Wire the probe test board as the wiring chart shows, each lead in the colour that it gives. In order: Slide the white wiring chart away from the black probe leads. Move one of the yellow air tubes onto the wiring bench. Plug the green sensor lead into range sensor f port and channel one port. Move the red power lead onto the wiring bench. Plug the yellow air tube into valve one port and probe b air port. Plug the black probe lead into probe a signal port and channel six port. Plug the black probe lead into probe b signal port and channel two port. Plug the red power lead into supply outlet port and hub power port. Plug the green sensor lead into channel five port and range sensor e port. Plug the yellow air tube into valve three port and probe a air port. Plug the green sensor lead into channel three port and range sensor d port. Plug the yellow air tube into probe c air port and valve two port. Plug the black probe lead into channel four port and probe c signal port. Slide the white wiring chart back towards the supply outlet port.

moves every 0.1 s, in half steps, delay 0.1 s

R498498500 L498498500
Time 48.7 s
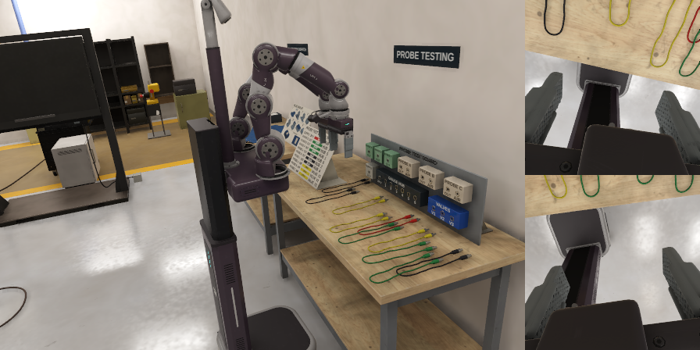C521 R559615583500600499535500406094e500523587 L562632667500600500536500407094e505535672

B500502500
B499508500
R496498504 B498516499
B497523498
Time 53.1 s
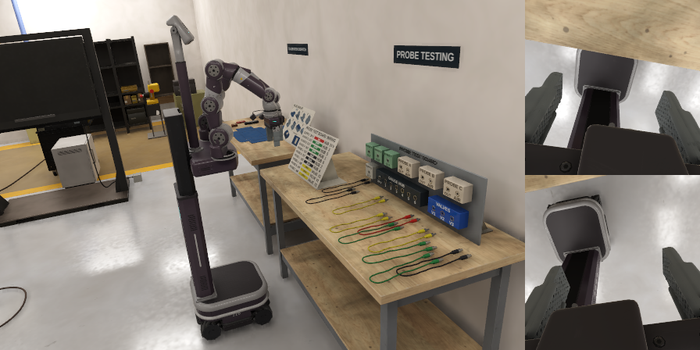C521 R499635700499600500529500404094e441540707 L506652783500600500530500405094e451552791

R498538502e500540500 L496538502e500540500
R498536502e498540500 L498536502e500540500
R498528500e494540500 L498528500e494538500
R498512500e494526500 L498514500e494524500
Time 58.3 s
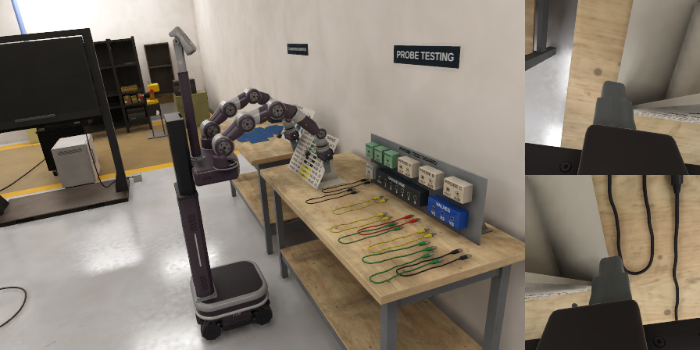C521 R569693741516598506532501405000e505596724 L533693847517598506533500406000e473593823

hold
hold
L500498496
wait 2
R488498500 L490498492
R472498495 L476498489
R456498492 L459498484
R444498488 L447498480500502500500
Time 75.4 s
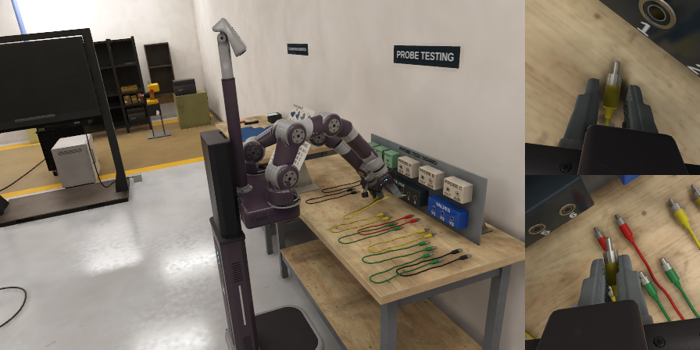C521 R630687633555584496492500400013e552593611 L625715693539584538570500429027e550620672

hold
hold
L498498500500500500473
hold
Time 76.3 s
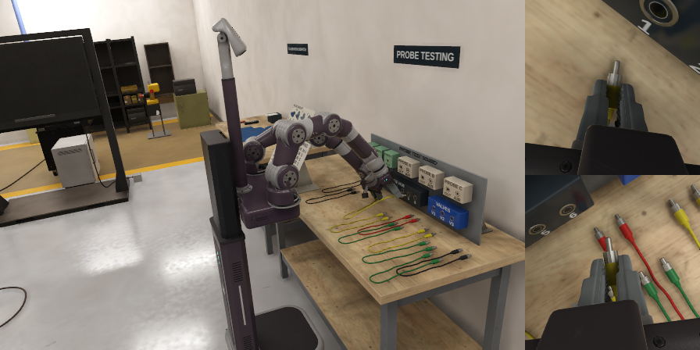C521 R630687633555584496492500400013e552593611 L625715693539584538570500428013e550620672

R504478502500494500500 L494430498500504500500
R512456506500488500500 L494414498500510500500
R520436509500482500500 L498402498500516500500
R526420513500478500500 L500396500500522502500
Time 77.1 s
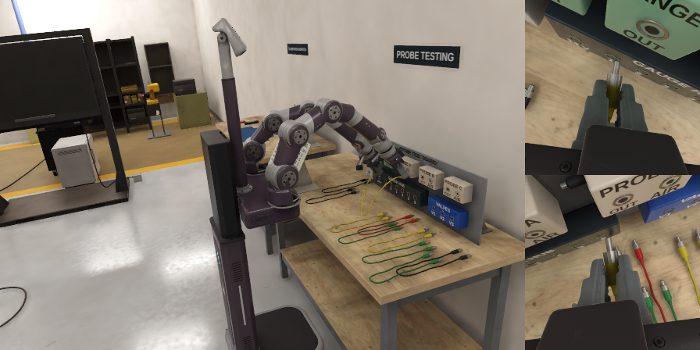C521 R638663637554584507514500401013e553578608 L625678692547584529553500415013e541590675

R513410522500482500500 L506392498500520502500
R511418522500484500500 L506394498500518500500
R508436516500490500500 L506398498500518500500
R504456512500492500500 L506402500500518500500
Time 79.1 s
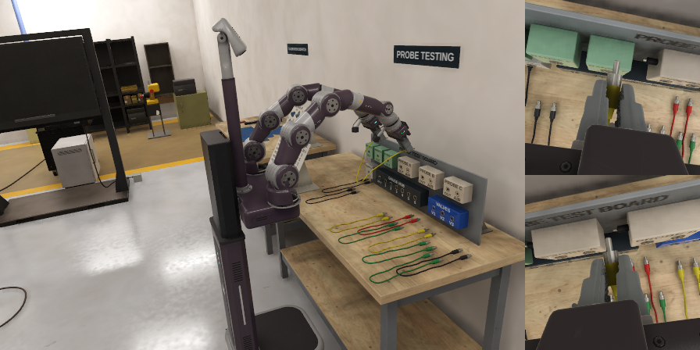C521 R642638644552584516530500405013e551572607 L628638692552584516530500405013e530574679

B501528500
B501534500
B500540499
B500546499
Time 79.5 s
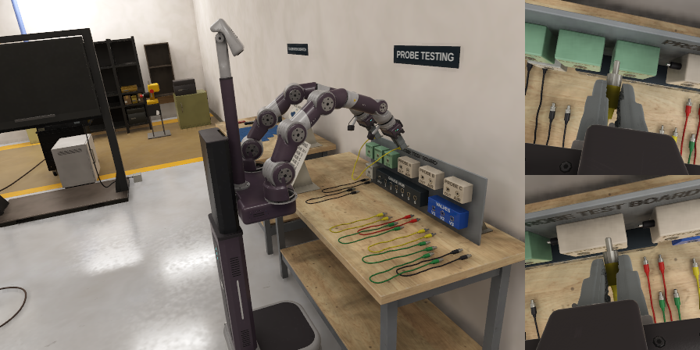C521 R639638655552584516530500405013e548572619 L625638703552584516530500405013e527574690

B501551500
B501556500
B500559500
B500564500
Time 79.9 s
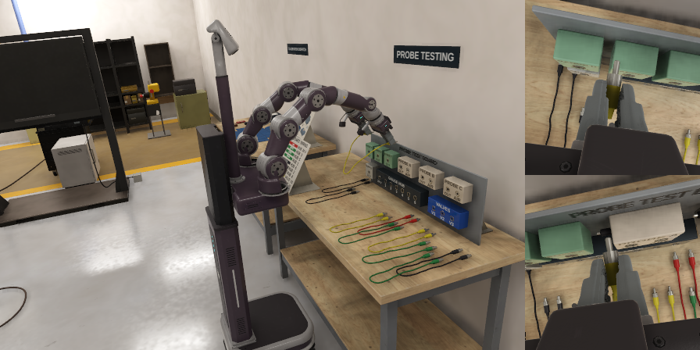C521 R632638676552584516530500405013e541572640 L618638724552584516530500405013e520574711

B501567499
B501568499
B501569500
B501570500
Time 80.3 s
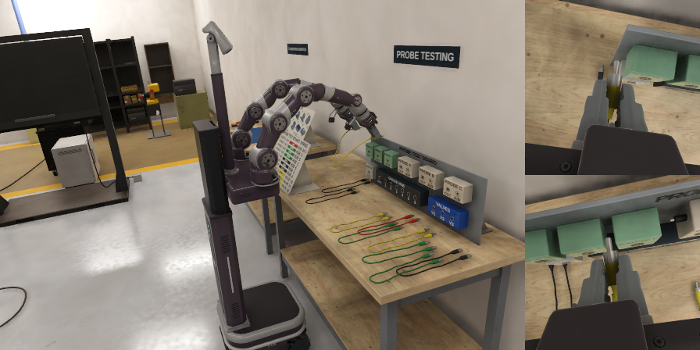C521 R624638704552584516530500404013e532572668 L610638752552584516530500405013e512574739

B501570499
B501569499
B501568500
B501565500
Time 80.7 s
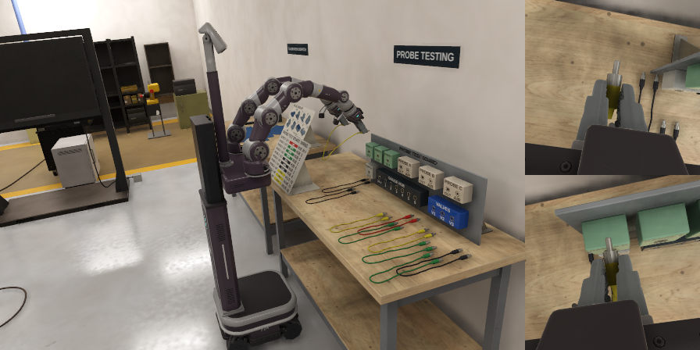C521 R615638734552584516529500404013e523572697 L601638782552584516530500404013e503574769

B500560499
B500556499
B501553500
R498498496 B501548500
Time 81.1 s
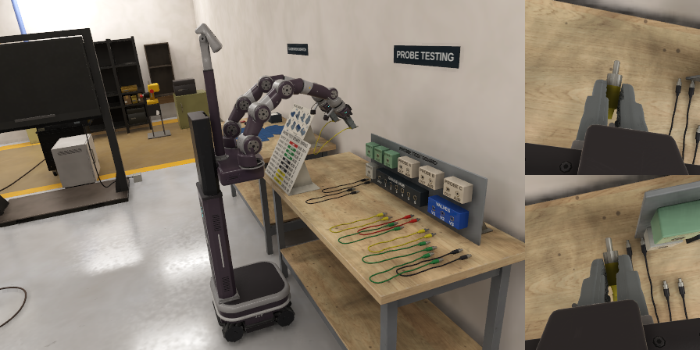C521 R607638760552584516529500404013e515572723 L593638808552584516529500404013e495574795

B500542500
B500535500
B500529500
B500522500
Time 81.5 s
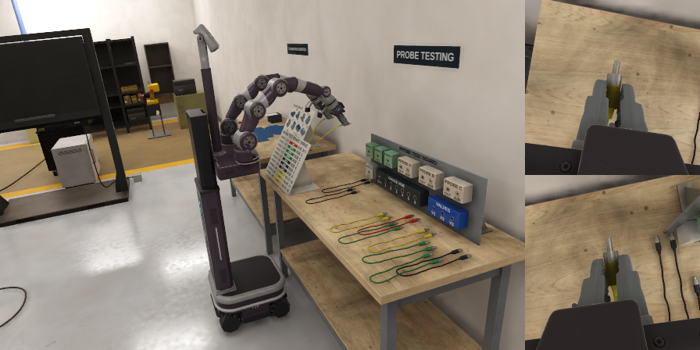C521 R601638779552584516529500404013e510572742 L587638827552584516529500404013e489574813

B500515499
B500507500
hold
hold
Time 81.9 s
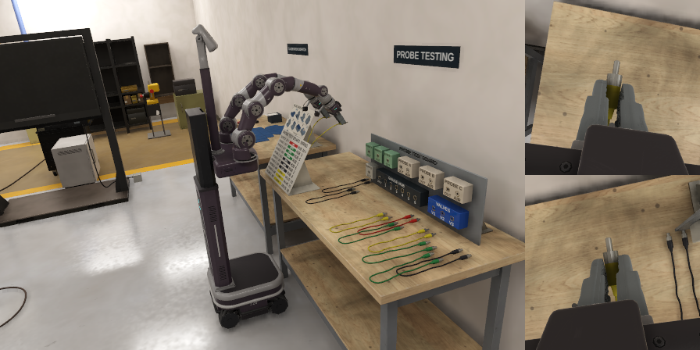C521 R599638785552584516529500404013e508572748 L585638833552584516529500404013e487574820

hold
hold
hold
hold
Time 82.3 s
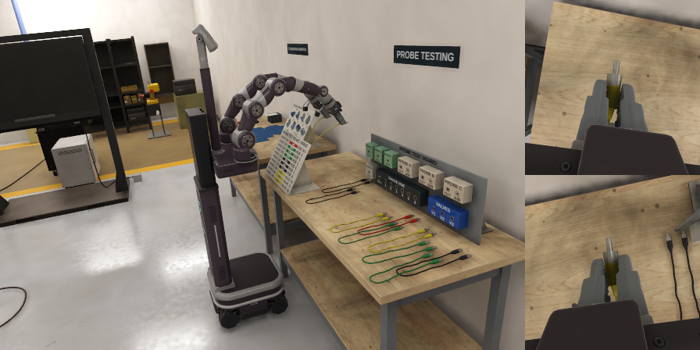C521 R599638784552584516529500404013e508572748 L585638832552584516530500404013e487574820

hold
R488516512 L488518506
R477536527 L479540517
R466554543 L469560527
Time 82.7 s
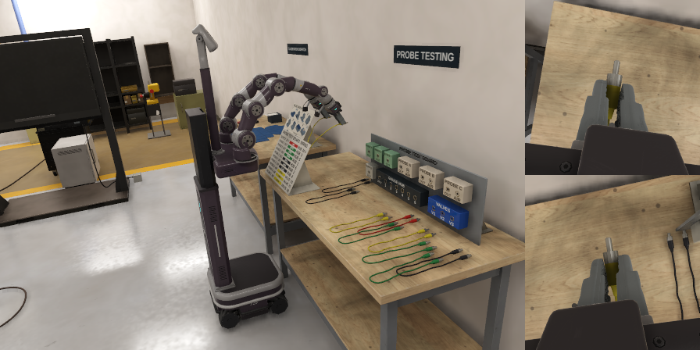C521 R599640785552584516529500404013e508573749 L585640833552584516529500404013e487573820

R458566552 L463574533
R456572556 L463582535
R458576556 L465586535
R468582551 L477590531
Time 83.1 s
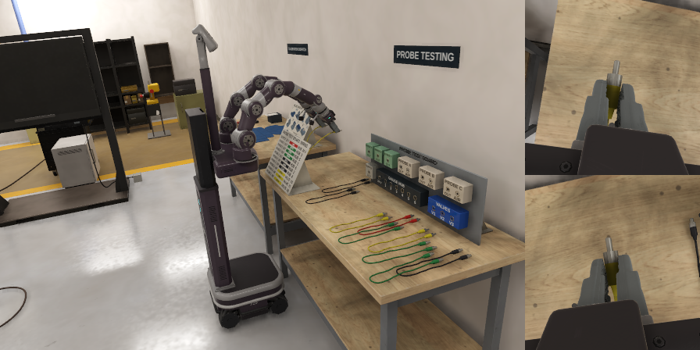C521 R591654796552584516529500404013e507576755 L578656840552584516529500404013e486575824

R480590547500498500500 L493592526
R501594536 L511592522
R519594525 L525590517
R531594517 L534592513
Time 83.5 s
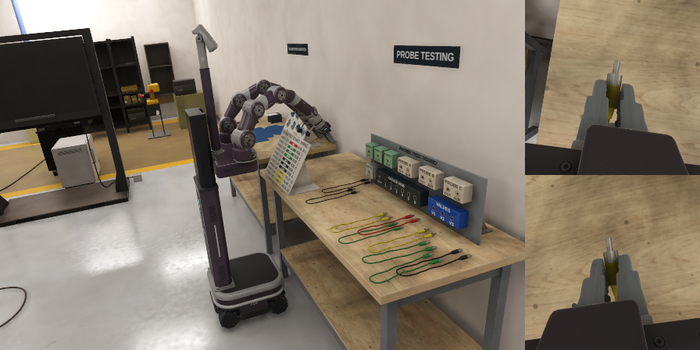C521 R587674806552584516530499405013e510587763 L576676846552584516529500404013e493584828

R536592513 L538588511
R540594511 L538588511
R540588509 L538582511
R534580507 L532572511
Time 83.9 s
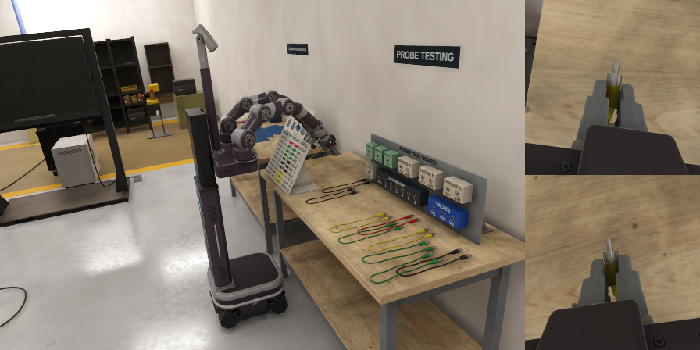C521 R595695811551584516530500405013e519606769 L584697849551584516529500404013e503602830

R526568505 L524560507
R518552503 L514546503
R510534500 L508530502
R504522498 L502520500
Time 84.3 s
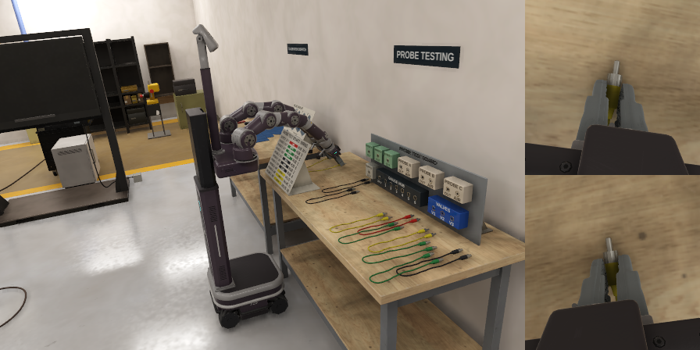C521 R601711813551584516530500405013e524623771 L590712851552584516529500404013e508617832

R502512496500500498515 L500512498502498498515
R500504498
R498500498 L498498498500500500500
hold
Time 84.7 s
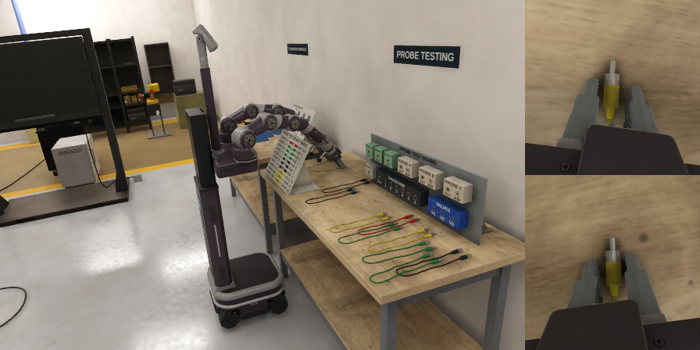C521 R602715812552584516530499405028e525627771 L591715851552584517530500405028e508621831

R498494498 L498496500
R498480498 L498480498
R496462498 L498460498
R490438496 L490438496
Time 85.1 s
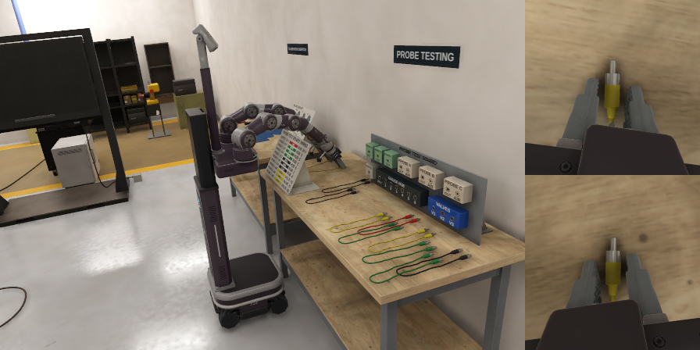C521 R602714812552584516530499405028e525625771 L591714851552584516530500405028e509620831

R484422495 L484422495
R480412493 L480410493
R478406493 L476406491
R478404493 L476406491
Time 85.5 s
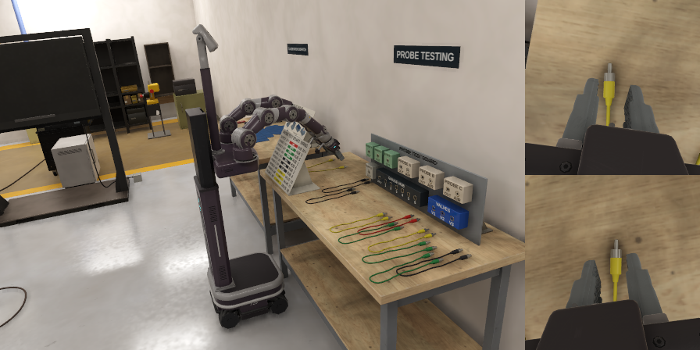C521 R600698812553583516530500405028e522611769 L588698850552584516530500405028e505605831

R478404493 L478404491
R476404493500500502500 L478402491
R476404493 L476406491
R476402493 L476404493
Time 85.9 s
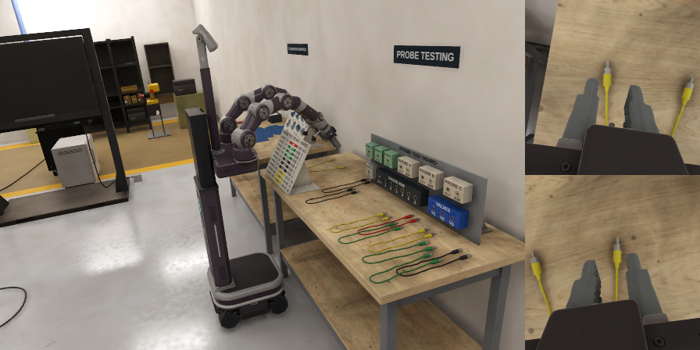C521 R595677810552584516530500405028e515594766 L584677849552584517530500405028e497588829

R476404493 L478404493
R478408495 L478410493
R480416495 L480416493
R484436495 L486434493
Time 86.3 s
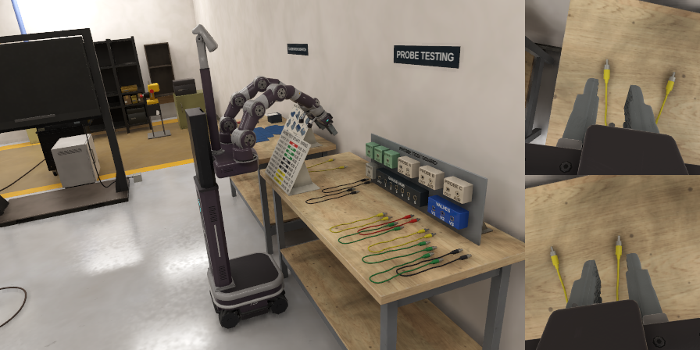C521 R590656809552584517530500405028e508581762 L579657847552584517530500405028e487576827

R490456496 L490456494
R494476498 L494476498
L498492498
hold
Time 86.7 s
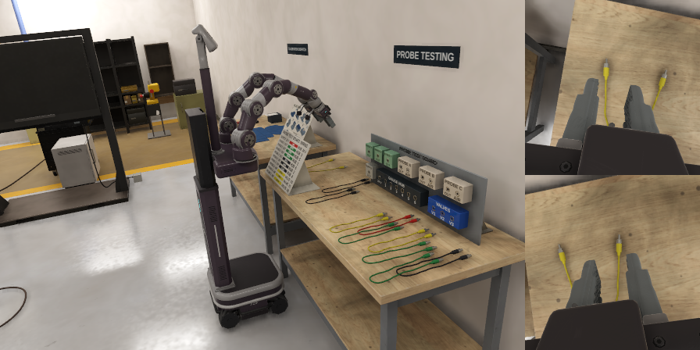C521 R588647808552584516530500405028e505576760 L576646847552584516530500405028e483571826

hold
R498498498
B500497500
B499492500
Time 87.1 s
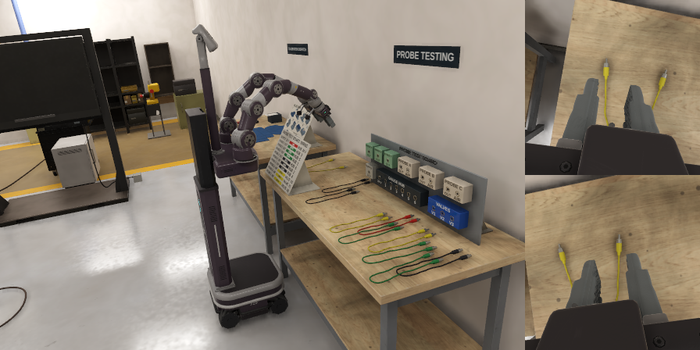C521 R588646808552584516530500405028e505576760 L577646846552584516530500405028e483571826

B499487500
B498481500
B498475500
B497470500
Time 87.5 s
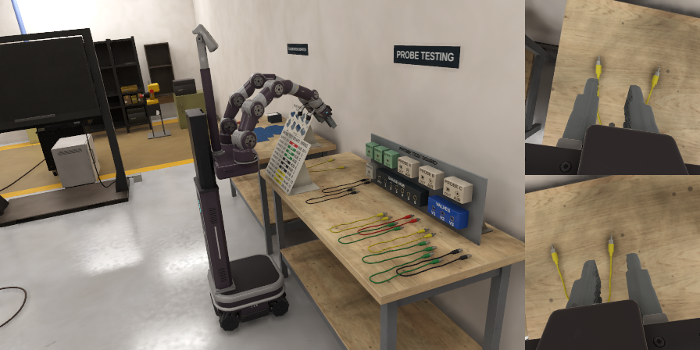C521 R589647801552584516530499405028e506576754 L578646840552584516530500405028e484571821

B497466500
B496460501
B496455501
B496452500
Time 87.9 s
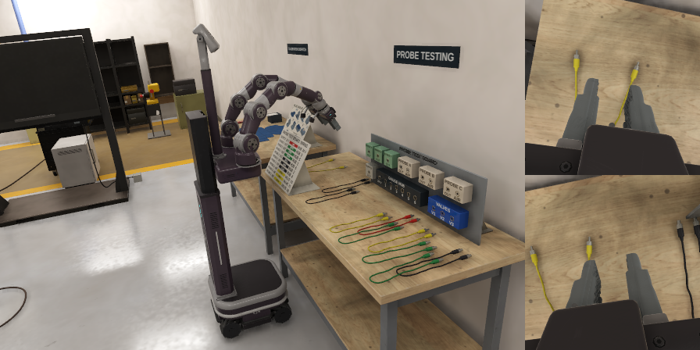C521 R592647786552584516530500405028e509576739 L581646824552584516530500405028e487571806

B495447500
B495444500
B495441501
B494438501
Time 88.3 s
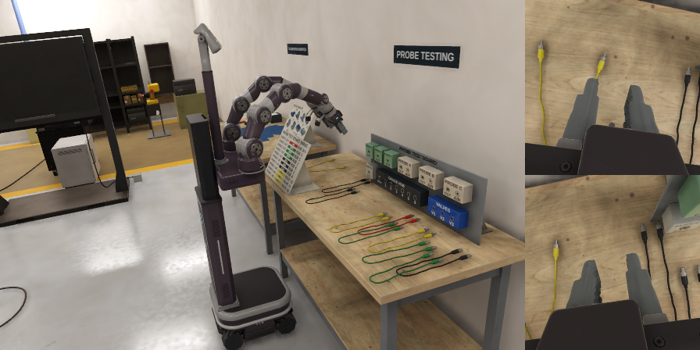C521 R598646762552584516530500405028e514576717 L586646801552584517530500405028e492571783

B493434500
B493432500
B494430501
B494428501
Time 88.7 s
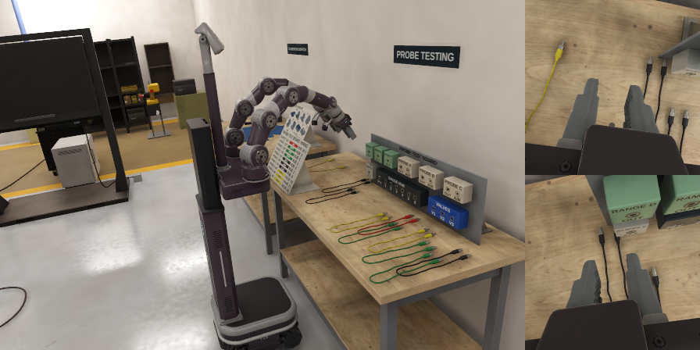C521 R603646733552584516530500405028e520576689 L592646772552584517530500405028e498571755

B493429500
B493427500
B494427501
B494429501
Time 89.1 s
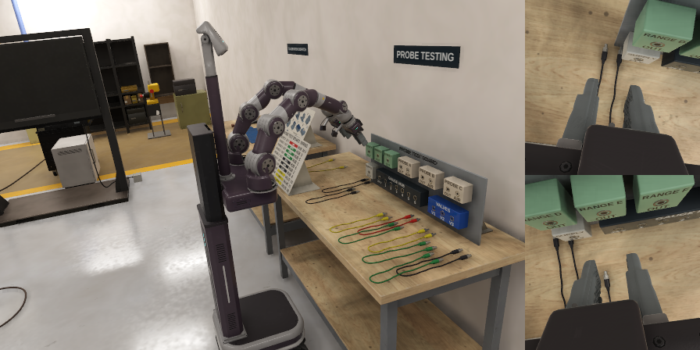C521 R610646702552584516530500405028e527576657 L599646741552584517531500405028e505571723

B493429500
B493430500
B494432501
B494433501
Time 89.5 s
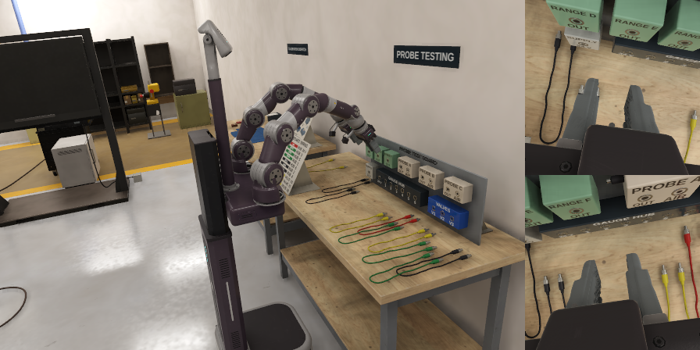C521 R617646671552584516531500405028e534576627 L606646710552584517531500405028e511571693

B494437500
B495440500
B495443500
B495446501
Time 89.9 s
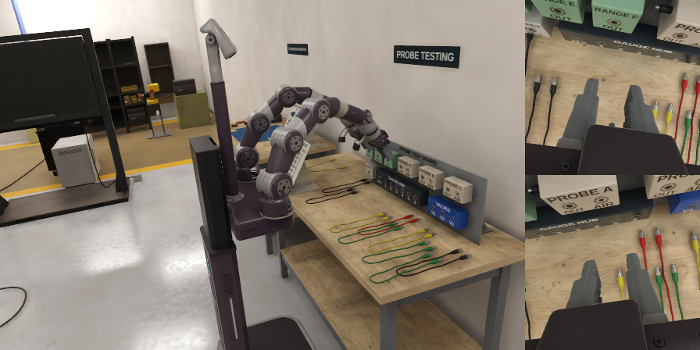C521 R623646644552584517531500405028e540576599 L612646682552584517531500405028e518571665

B495450501
B496454500
L496498502 B496459500
B496464500
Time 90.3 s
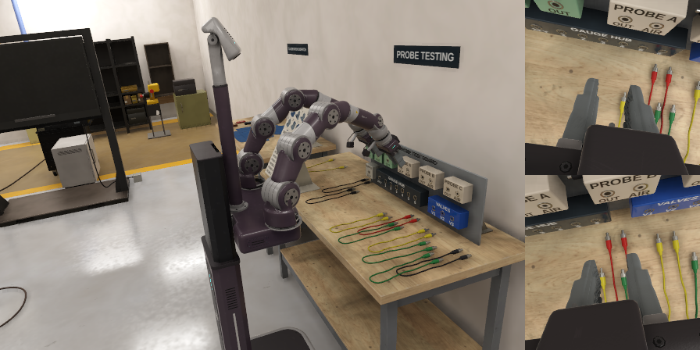C521 R628646623552584517531500405028e545576577 L617646661552584517531500405028e522571643

B497468500
B498473500
B498479500
B499485500
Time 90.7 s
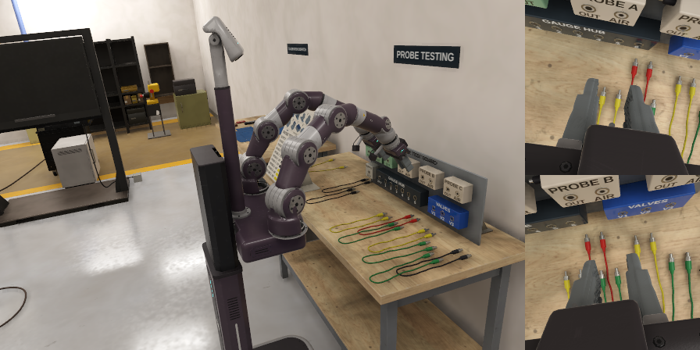C521 R631646610552584517531500405028e548576562 L619646648552584517531500405028e525571628

B499490501
B500495501
hold
hold
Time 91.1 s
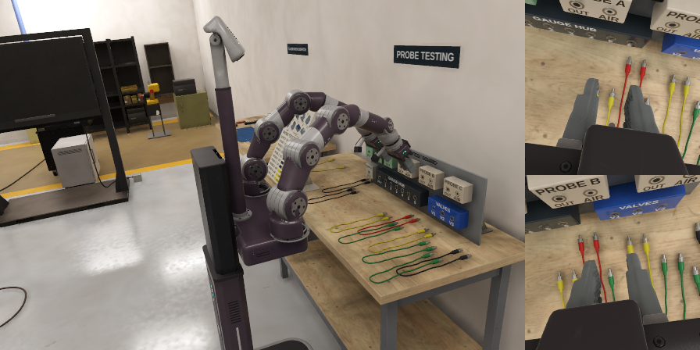C521 R632646606552584517531500405028e549576558 L620646645552584517531500405028e526571624

hold
hold
hold
R494518496 L499512520500494500500
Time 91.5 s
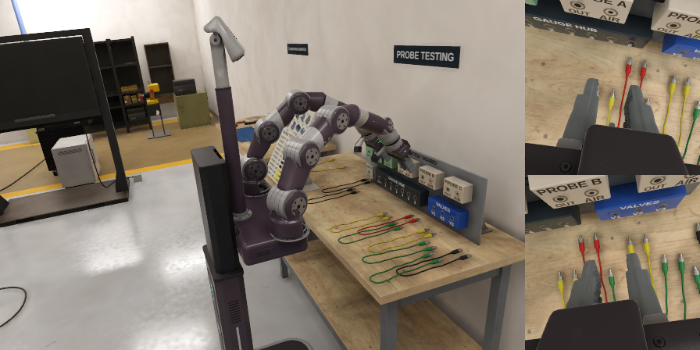C521 R632646607552584517531500405028e549576558 L620646645552584517531500405028e527571624

R490542494 L499524544500490500500
R486564494 L499528548500488500500
R482578492 L499522540500490498500
R478584493500502500500 L497510522
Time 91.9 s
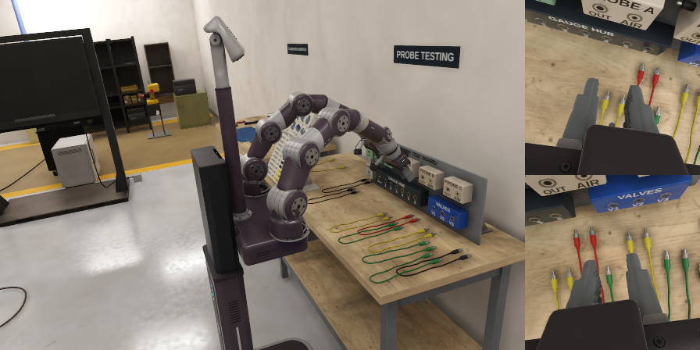C521 R630658606552584517531500405028e550578559 L620652654550584520538500407028e529574627

R474588497 L496500504500498500500
R470588501
R470588507
R470586511
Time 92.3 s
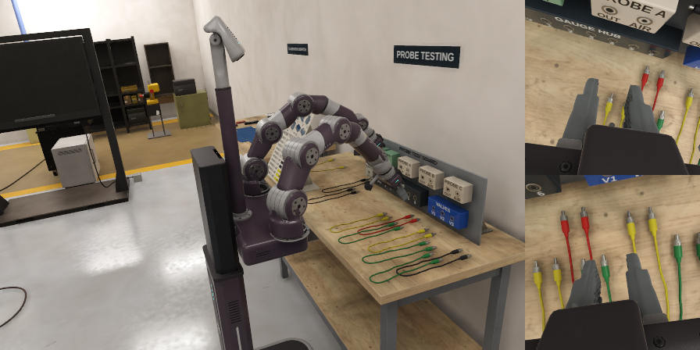C521 R624678606552584516530500405028e551586562 L620652656550584521539500408028e529575628

R468586513
R470580513
R472574513
R478556509
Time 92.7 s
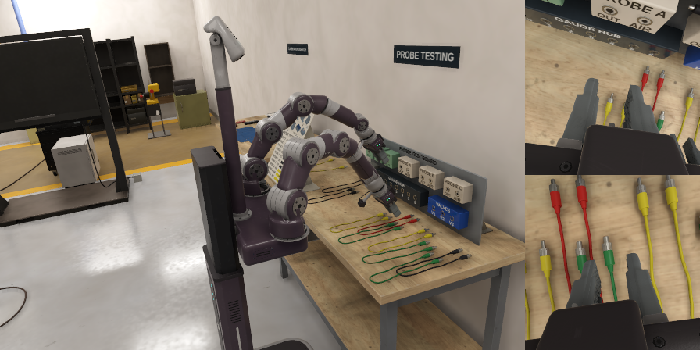C521 R618696609551584516530500405028e551599565 L620652656550584521539500408028e529575628

R484536504
R490516502
hold
hold
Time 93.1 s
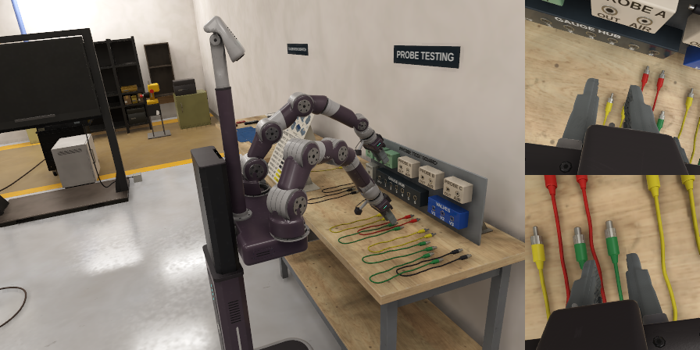C521 R615704610552584516530500405028e550606567 L620652656550584521539500408028e529575628

R500498498
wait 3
R500498498 L500498498
hold
hold
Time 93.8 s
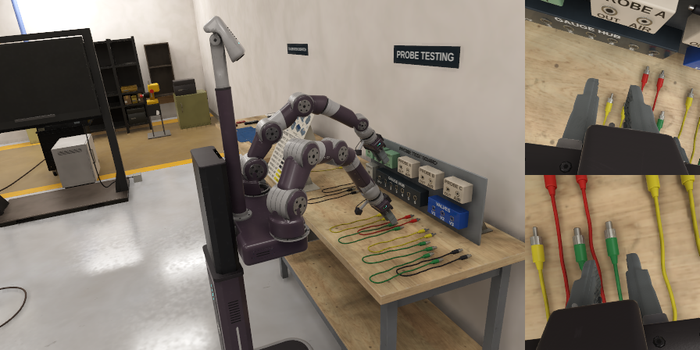C521 R616704610552584516530500405028e550607567 L620652656550584521539500408028e530575628

hold
R508506502500502498493
R520514503
R526522505 L498498498
R528524507502500500500
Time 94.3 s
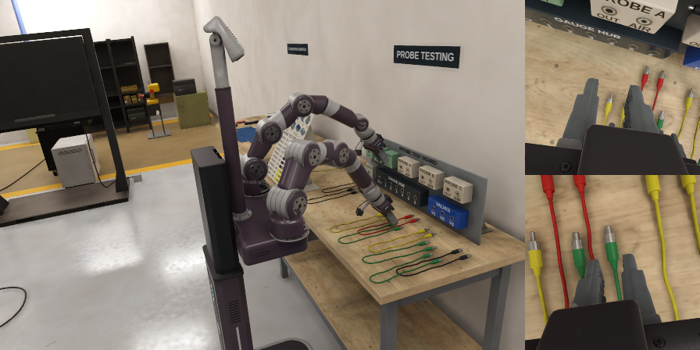C521 R618706611552584516530499404021e551609568 L620652656550584521539500408028e530575628

R520524505
R512518504
R506512500
R500510498
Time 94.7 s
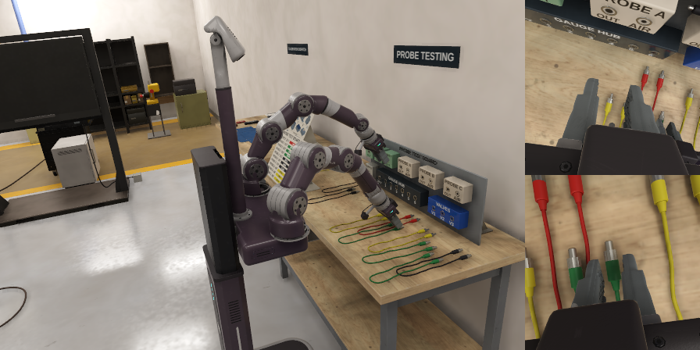C521 R623711612552584516529500404021e555615570 L620652656550584521539500408028e530575628

R498510498
R498510498
R498508500
R498506500
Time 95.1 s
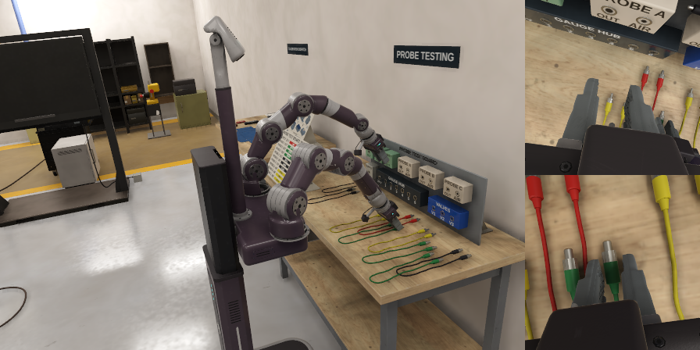C521 R623714612552584516529500404021e556617570 L620652656550584521539500408028e530575628

R498506498
R498504498
R498502498
hold
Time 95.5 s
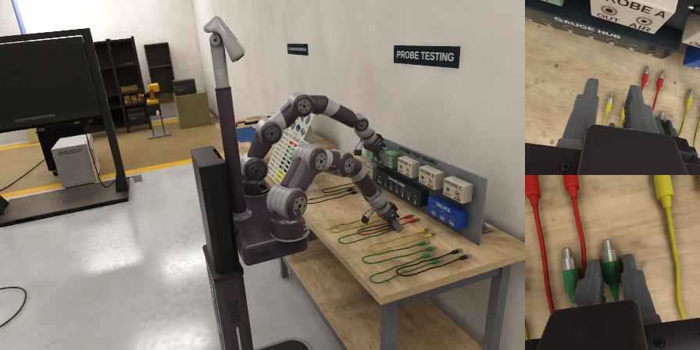C521 R623715613552584516529500404021e556619570 L620652656550584521539500408028e530575628

hold
R498502498500500500479
hold
hold
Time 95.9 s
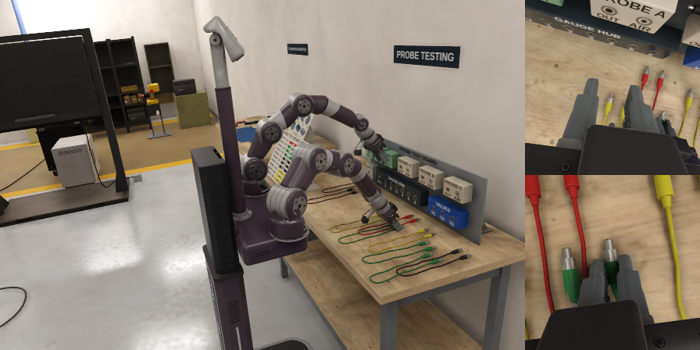C521 R623715613553584516530500404014e556619570 L620652656550584521539500408028e530575628

hold
R498498498
R498478498
R500456494 L498500496
R501438478500506500500 L493510480
